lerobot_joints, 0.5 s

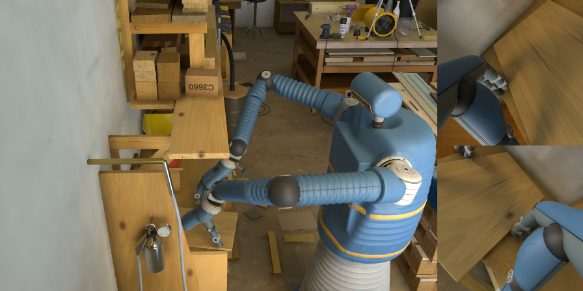R joints 104 38 52 109 -120 -54 76, 646 -218 42, -18 -12 -98, 97 12 -19, 154, tips 26 -17 196, 36 167 198, 9 171 199, -22 168 194. L joints 100 17 54 87 69 51 -107, 747 88 36, -14 13 -98, -98 13 16, 154, tips 26 17 196, 36 -168 197, 2 -159 200, -22 -169 194. Torso joints 256. Camera 710 1495 1353, -3 -87 -50, -100 3 0
{"right_j1.pos": 104.2, "right_j2.pos": 37.9, "right_j3.pos": 52.0, "right_j4.pos": 109.4, "right_j5.pos": -120.1, "right_j6.pos": -53.6, "right_j7.pos": 75.8, "right_grip.pos": 100, "right_thumb_x.pos": 26.4, "right_thumb_y.pos": -17.3, "right_thumb_z.pos": 196.4, "right_index_x.pos": 36.1, "right_index_y.pos": 167.3, "right_index_z.pos": 198.4, "right_middle_x.pos": 8.5, "right_middle_y.pos": 170.7, "right_middle_z.pos": 199.5, "right_ring_x.pos": -22.0, "right_ring_y.pos": 168.5, "right_ring_z.pos": 193.7, "left_j1.pos": 100.5, "left_j2.pos": 17.5, "left_j3.pos": 54.1, "left_j4.pos": 87.3, "left_j5.pos": 69.0, "left_j6.pos": 51.3, "left_j7.pos": -106.7, "left_grip.pos": 100, "left_thumb_x.pos": 26.4, "left_thumb_y.pos": 17.5, "left_thumb_z.pos": 196.3, "left_index_x.pos": 35.5, "left_index_y.pos": -168.3, "left_index_z.pos": 197.5, "left_middle_x.pos": 2.1, "left_middle_y.pos": -158.9, "left_middle_z.pos": 200.3, "left_ring_x.pos": -22.2, "left_ring_y.pos": -168.6, "left_ring_z.pos": 193.7, "t1.pos": 255.8}

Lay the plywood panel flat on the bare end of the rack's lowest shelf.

{"right_j1.pos": 104.2, "right_j2.pos": 35.4, "right_j3.pos": 53.1, "right_j4.pos": 118.0, "right_j5.pos": -120.1, "right_j6.pos": -62.9, "right_j7.pos": 91.8, "right_grip.pos": 100, "right_thumb_x.pos": 26.3, "right_thumb_y.pos": -17.2, "right_thumb_z.pos": 196.4, "right_index_x.pos": 39.5, "right_index_y.pos": 167.8, "right_index_z.pos": 198.2, "right_middle_x.pos": 7.6, "right_middle_y.pos": 166.3, "right_middle_z.pos": 200.3, "right_ring_x.pos": -22.1, "right_ring_y.pos": 168.4, "right_ring_z.pos": 193.7, "left_j1.pos": 97.3, "left_j2.pos": 10.8, "left_j3.pos": 56.2, "left_j4.pos": 77.6, "left_j5.pos": 72.1, "left_j6.pos": 48.3, "left_j7.pos": -113.3, "left_grip.pos": 100, "left_thumb_x.pos": 26.4, "left_thumb_y.pos": 17.3, "left_thumb_z.pos": 196.4, "left_index_x.pos": 40.3, "left_index_y.pos": -169.0, "left_index_z.pos": 198.0, "left_middle_x.pos": 14.1, "left_middle_y.pos": -177.6, "left_middle_z.pos": 198.0, "left_ring_x.pos": -22.1, "left_ring_y.pos": -168.7, "left_ring_z.pos": 193.6, "t1.pos": 254.9}
